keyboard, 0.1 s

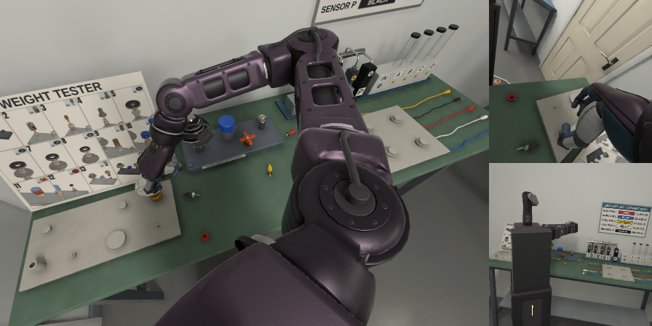R -181 425 227, -1 100 0, -62 0 -79, 18, tips 13 18 91, 14 61 91, 6 37 59, -8 34 53, -18 33 47. Base. Head -50 56. Camera 571, 0 83 55, 100 0 0

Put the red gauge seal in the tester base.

> d11 f8 s15 q2 z3 little 0 0 1
